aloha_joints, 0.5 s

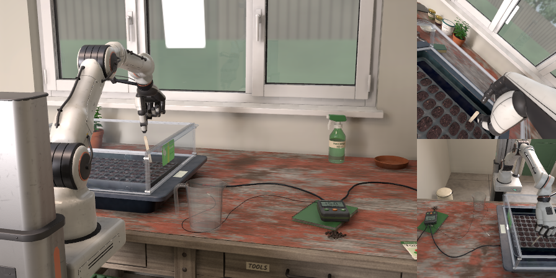R joints -5 41 60 -10 49 -18, 858 105 223, -1 0 -100, 99 15 -1, 15, tips 21 41 177, 31 92 178, 1 62 106, -15 57 94, -31 56 85. Torso joints 477. Camera -1033 -688 628, 94 26 -22, 27 -96 -1
[-0.092, 0.720, 1.047, -0.168, 0.859, -0.314, 0.11, 0.021, 0.041, 0.177, 0.031, 0.092, 0.178, 0.001, 0.062, 0.106, -0.015, 0.057, 0.094, -0.031, 0.056, 0.085, 0.477]

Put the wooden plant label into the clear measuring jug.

[-0.112, 0.706, 1.091, -0.268, 0.815, -0.117, 0.00, 0.022, 0.051, 0.175, 0.030, 0.088, 0.177, 0.001, 0.062, 0.103, -0.016, 0.057, 0.092, -0.030, 0.056, 0.083, 0.477]
